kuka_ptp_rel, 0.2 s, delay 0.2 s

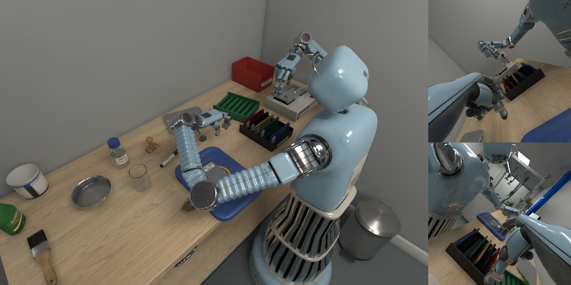R joints 43 70 -2 95 134 -101 -56, 400 -227 1115, -2 14 -99, -17 97 14, 108, tips 16 23 127, 26 156 127, 7 155 127, -9 63 71, -21 60 63. L joints 40 61 -12 100 120 -79 -53, 460 142 1026, 1 -20 -98, -3 98 -20, 33, tips 16 -66 127, 25 -115 127, 7 -115 127, -10 -63 71, -21 -61 62. Torso joints 366. Camera -133 725 1736, 54 -49 -69, -69 -73 -2

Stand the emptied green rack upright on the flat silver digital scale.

R: PTP_REL {A1 -0.04, A2 0.03, A3 0.04, A4 0.06, A5 0.02, A6 0.02, A7 0.02}
L: PTP_REL {A1 3.68, A2 -6.11, A3 -2.60, A4 -4.51, A5 -2.68, A6 3.36, A7 -0.27}
L: GRIP(30.2)
L: SET_thumb({thumb_x 0.0, thumb_y 5.0, thumb_z -0.3})
L: SET_ring({ring_x 0.0, ring_y 0.1, ring_z 0.9})
L: SET_little({little_x 0.1, little_y 0.0, little_z 1.7})
